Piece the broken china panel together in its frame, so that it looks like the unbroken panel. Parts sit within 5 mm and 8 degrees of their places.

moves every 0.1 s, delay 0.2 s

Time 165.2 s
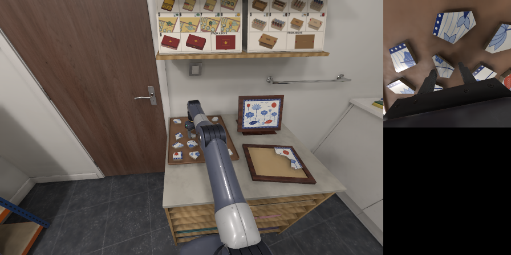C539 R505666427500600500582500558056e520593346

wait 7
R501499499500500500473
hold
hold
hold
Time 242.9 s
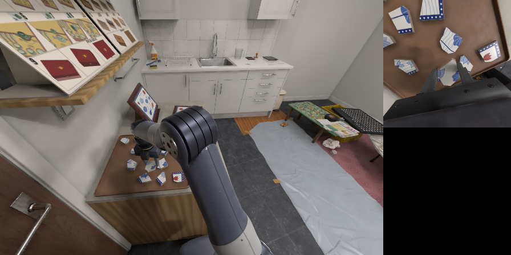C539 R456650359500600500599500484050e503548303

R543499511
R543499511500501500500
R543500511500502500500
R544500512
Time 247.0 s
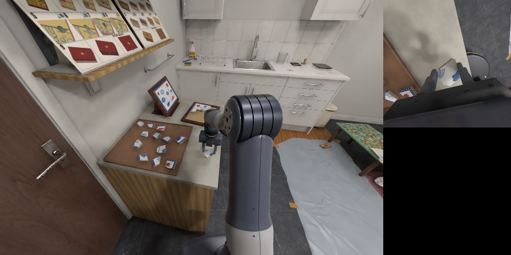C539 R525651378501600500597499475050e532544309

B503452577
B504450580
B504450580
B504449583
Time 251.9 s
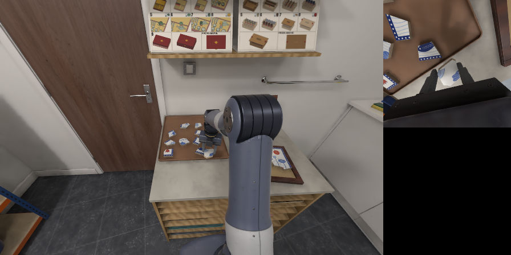C539 R525651378501600500597499475050e532544309

R524500500500502500500
R535500501500503500500
R544500503500503500500
R548499503500503500500
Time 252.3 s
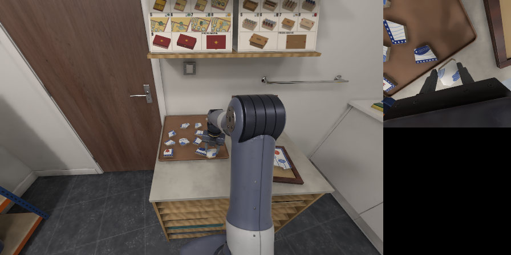C539 R533651379500600500596499473050e536544309

R551499502500504500500
R551499501500504499500
R551500501500503499500
R550501501500503500500
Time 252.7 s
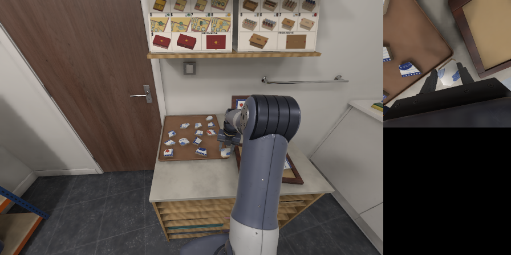C539 R554651380500600499595500468050e545546311

R549501502500504500500
R549502502501504499500
R549504502501504499500
R547505501500503499500
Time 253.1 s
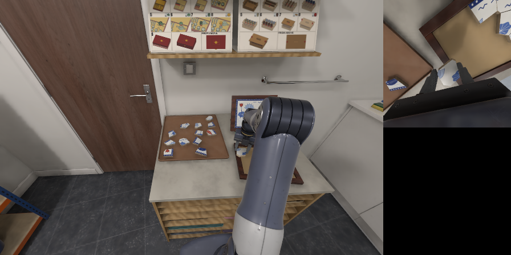C539 R576652381500600499593500463050e555549313

R542506501500502500500
R537507501
R529508501500501499500
R521509501
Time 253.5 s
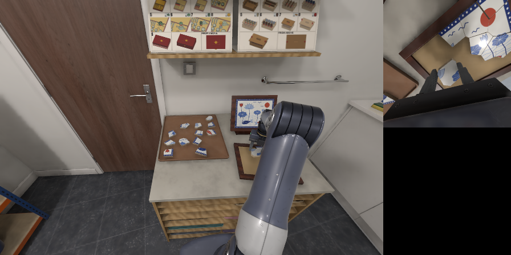C539 R596654382500600500591500459050e565555316

R513508501
R509507501
R504504500
R501502500
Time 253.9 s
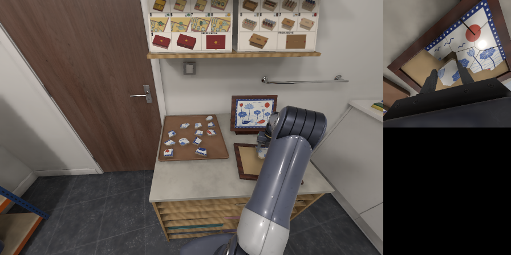C539 R605658383501600499591499458050e569559319

hold
hold
hold
hold
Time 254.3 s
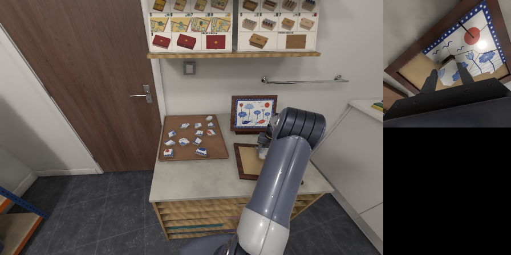C539 R605659383501600500591499458050e569559319

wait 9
R499500499
R499501500
R499502501
R500502501500499500500
R501502501
R501503501
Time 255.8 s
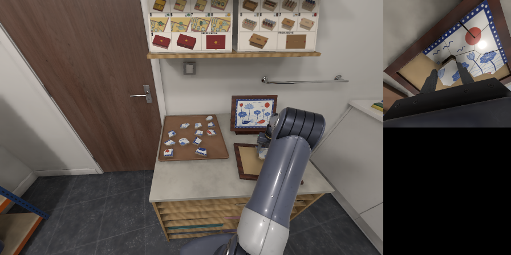C539 R605661384501600499591499458050e569560320

R501503500
R501502500
hold
R500500499
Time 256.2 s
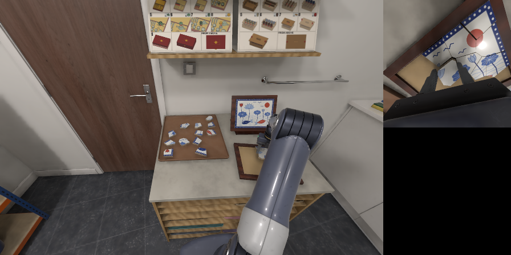C539 R606662384501600499591499459050e570561320

R500500499
hold
hold
hold
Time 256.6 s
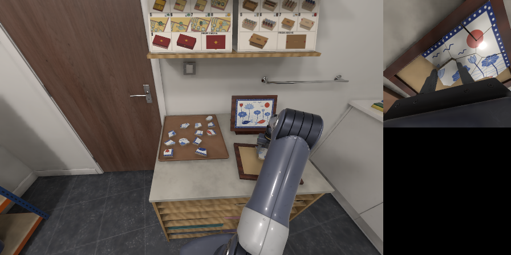C539 R606662384501600499591499459050e570561321

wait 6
R500499499500500500514
R500499499500500500509
hold
hold
hold
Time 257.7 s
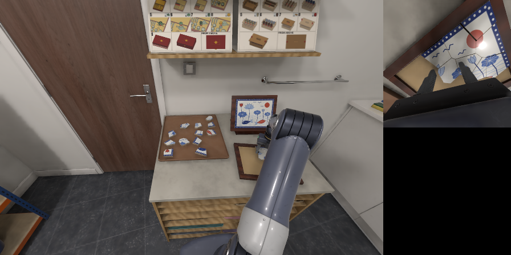C539 R606662384501600499591499459059e570561321

R500497500
R500493500
R499489500
R499486500
R500485499
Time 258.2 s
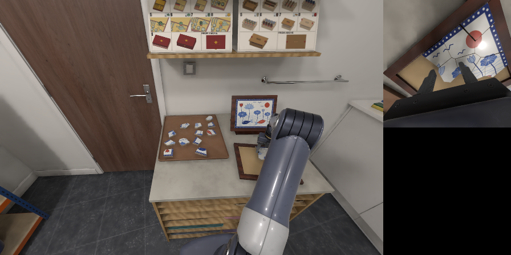C539 R606660384501600499591499459059e569560320

R501488499
R501492499
hold
hold
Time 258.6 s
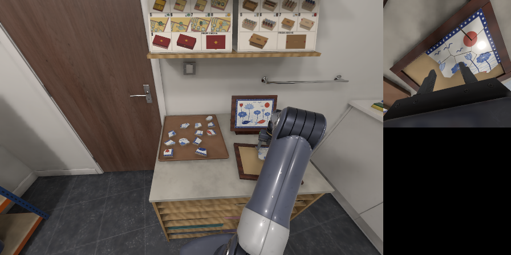C539 R606655384501600499591499459059e569559318

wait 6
R499498499500500500514
R498496500
R495495501500499500500
R490494502500498500500
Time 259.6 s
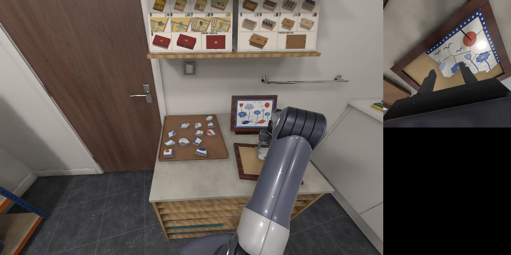C539 R606655384501600499591499459065e569558318

R484494505500497500500
R478494508501497500500
R470494510500496500500
R462494512500494500500
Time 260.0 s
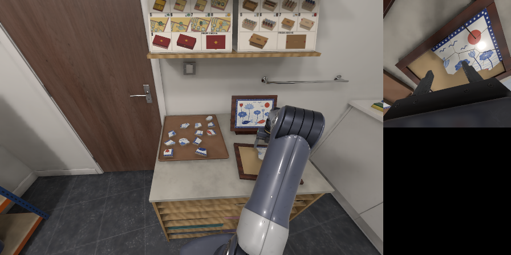C539 R601652386501600499593499462073e565557319

R455496515500493500500
R452497517500493501500
R451498516500493501500
R449499515500493500500
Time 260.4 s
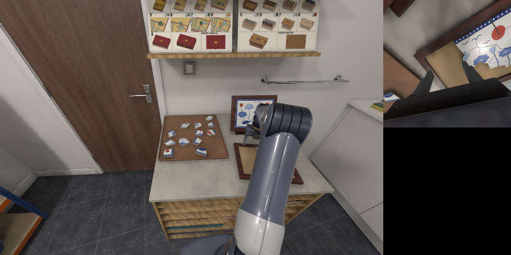C539 R583651393501600499596499471073e556556321

R450499516500493500500
R452498517500493501500
R454498516501493501500
R452498515501493500500
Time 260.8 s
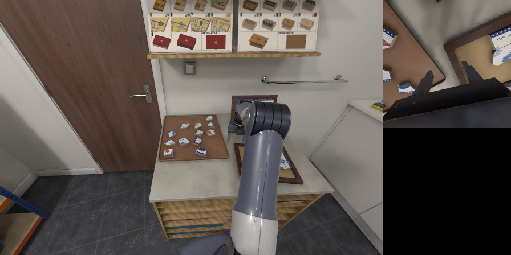C539 R561650400501600499598499481073e547557325

R453499515500493500500
R454500516500494500500
R461501514500495501500
R468501512500495501500
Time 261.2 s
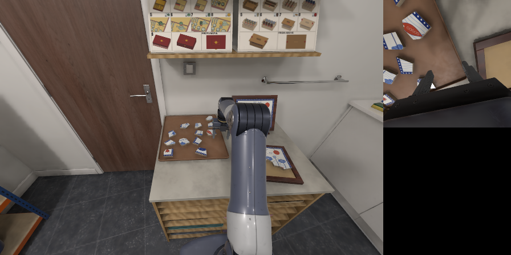C539 R541650407501600499600499492073e537561329

R476500508500496500500
R480500506501497500500
R485500504501498501500
R490500503500498501500
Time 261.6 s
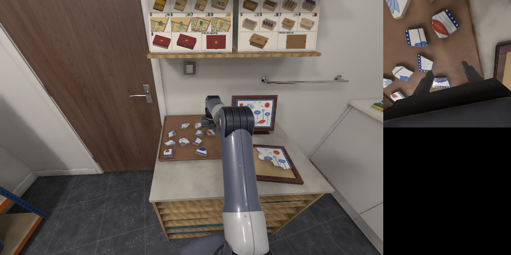C539 R527650412501600499600499498073e532565332

R494500502
hold
R499499500
hold
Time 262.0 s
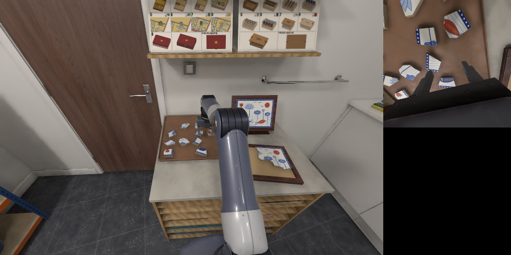C539 R523651414500600499600500501073e530567333

hold
hold
B500503500
B499510499
B498521498
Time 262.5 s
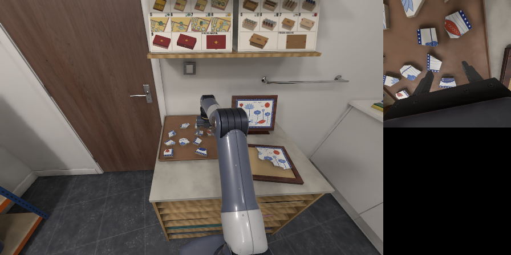C539 R523651414500600499600500501073e530567333

B497532498
B496542497
B496550496
B495558496
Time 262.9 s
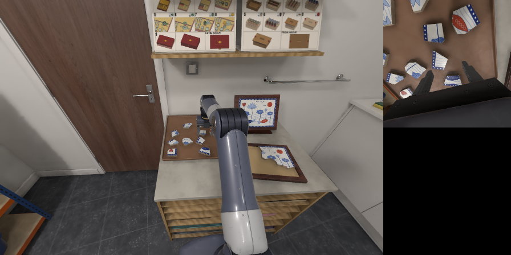C539 R522651414500600499600500501073e527567333

B495561496
B495564495
B495566495
B494564496
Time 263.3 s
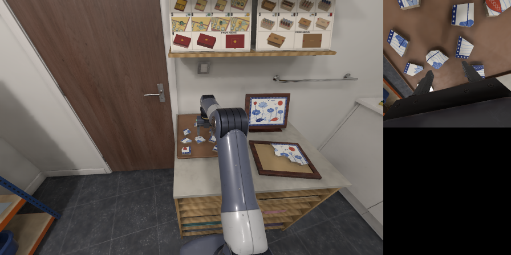C539 R522651414500600500600500501073e526567333

B494560496
B495554496
B496547496
B497539497
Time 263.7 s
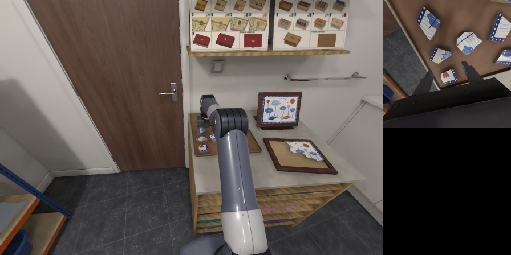C539 R523651414500600500600500501073e528567333

B498529498
B499518499
B499508499
B500503496
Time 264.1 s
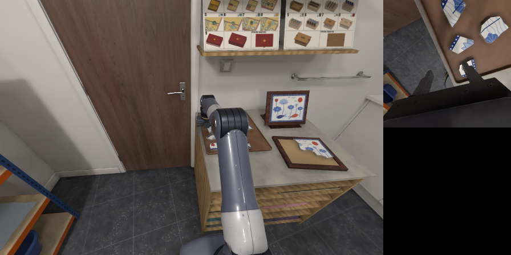C539 R523651414500600500600500501073e530567334

B500505491
B500511484
B500516477
B501519471
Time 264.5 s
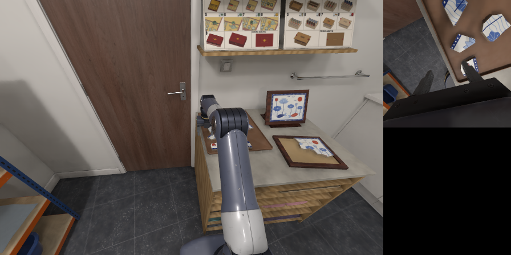C539 R522651414500600499600500501073e530567333

B501522465
B501527459
B501531453
B501535447
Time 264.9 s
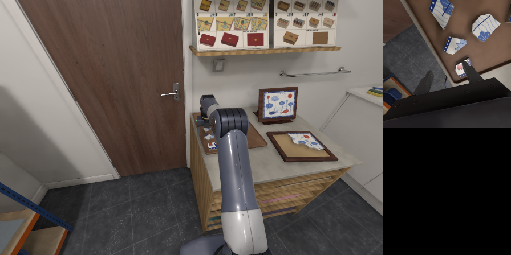C539 R523651414500600499600500501073e530567333

B502537443
B503540437
B503544433
B503546429
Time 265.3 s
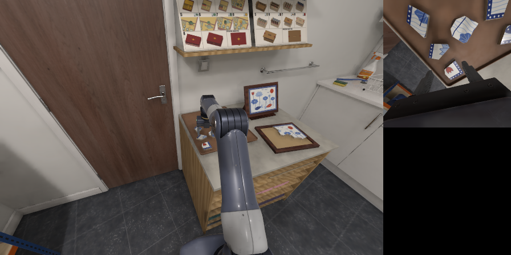C539 R523651414500600500600500501073e530567334

B503549425
B503550424
B504551421
B504553419
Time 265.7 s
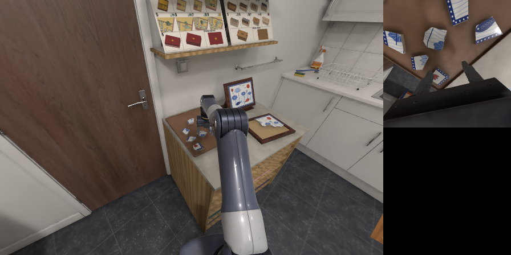C539 R523651414500600499600500501073e530567334

B504554418
B504554417
B504553417
B504554417
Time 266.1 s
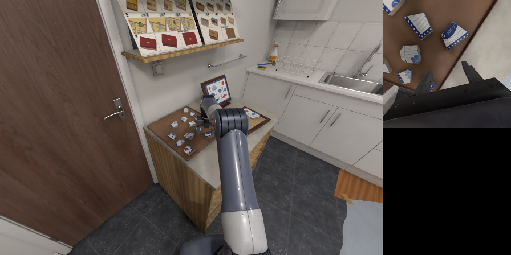C539 R523651414500600499600500501073e530567334

B504554417
B504552420
B504551422
B504551422
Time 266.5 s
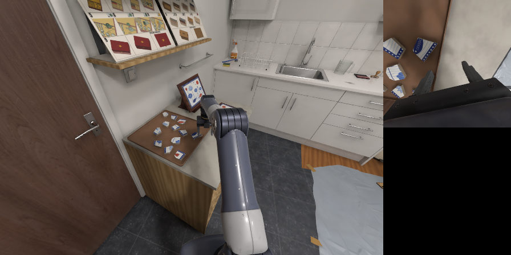C539 R523651414500600499600500501073e530567334

B503547427
B503546429
B503543435
B502541437
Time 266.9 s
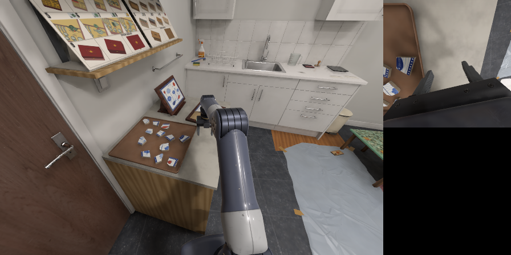C539 R523651414500600499600500500073e530567334

B502537442
B502533448
B501530453
B501527460
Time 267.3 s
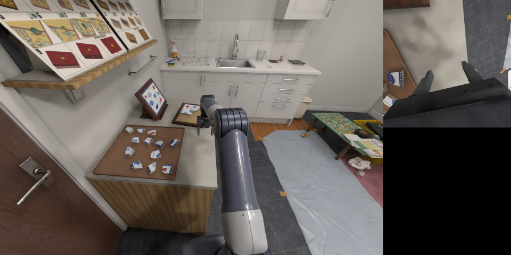C539 R523651414500600500600500501073e530567334

B501523466
B500519471
B500514478
B500510484
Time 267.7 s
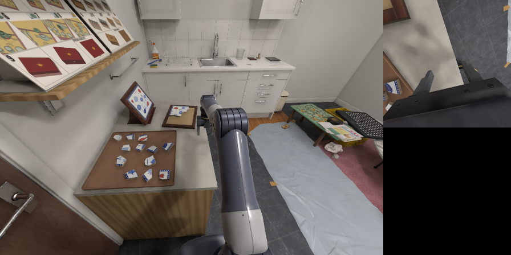C539 R523651414500600499600500501073e530567333

B500506491
hold
hold
hold
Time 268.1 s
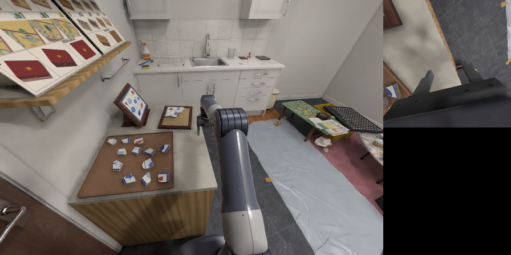C539 R523651414500600499600500501073e530567334

B500502500
B501509500
B503519501
B505530502
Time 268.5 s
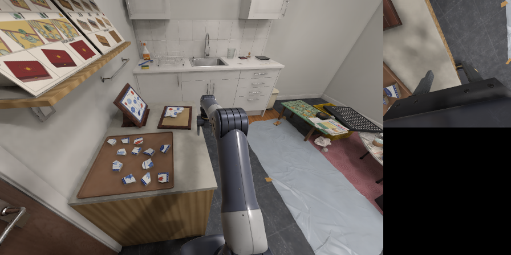C539 R522651414500600499600500501073e529567334

B507540503
B508549503
B509556503
B509561504
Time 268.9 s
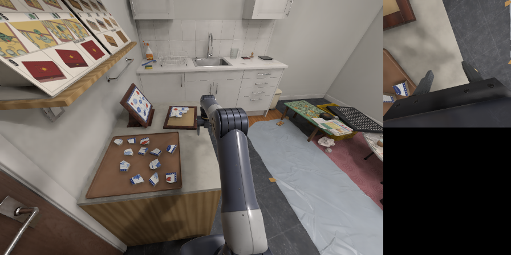C539 R522651414500600499600500501073e526567334

B510563504
B510564504
B510562504
B509560504
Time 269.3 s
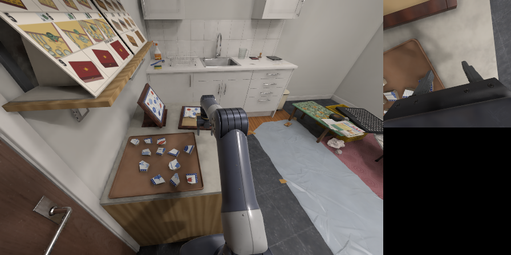C539 R523651414500600500600500501073e527567334

B508555504
B507545503
B506537502
B504527502
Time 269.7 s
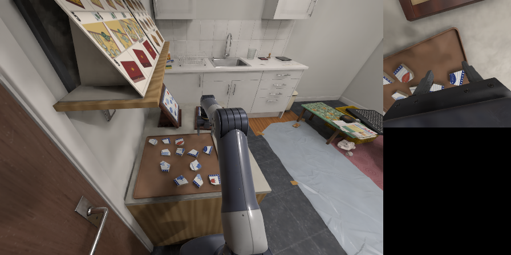C539 R523651414500600499600500501073e528567334

B503516501
hold
hold
hold
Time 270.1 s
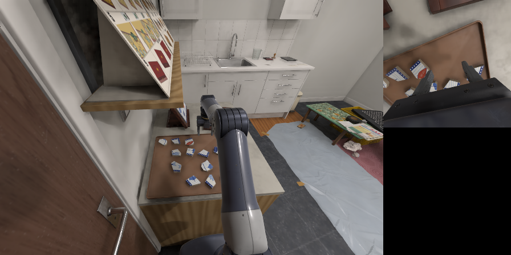C539 R523651414500600500600500500073e531567334

hold
R494499499
R485499498
R469499498
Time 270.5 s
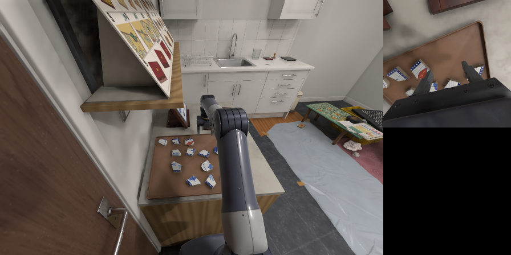C539 R522651414500600500600500500073e530567333

R456499498
R449499497
R449500497
R449501498
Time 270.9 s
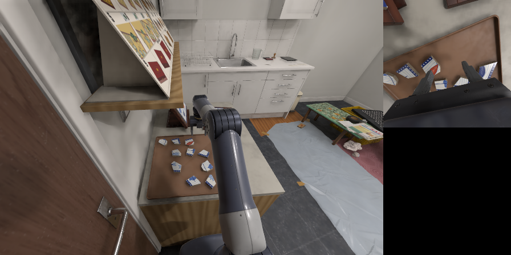C539 R507651413500600499600500501073e521569334

R450502498500501500500
R449502499
R449504498
R449506497
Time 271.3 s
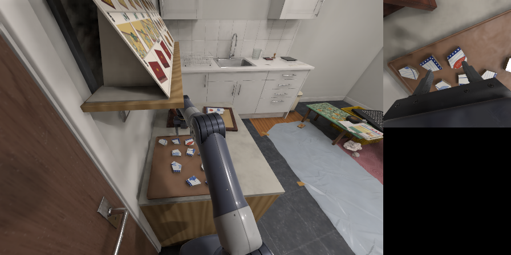C539 R484651413501600499600499500073e509576335

R451508497
R459513498
R472515499
R484514499
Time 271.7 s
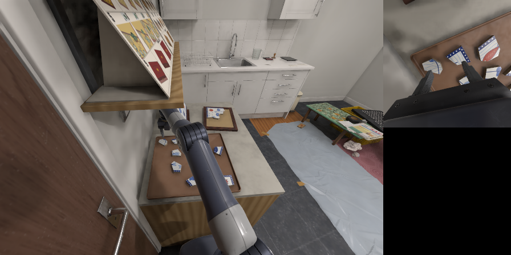C539 R462655412501600499600499500073e498590337

R492511499
R497506500
R499504499
hold
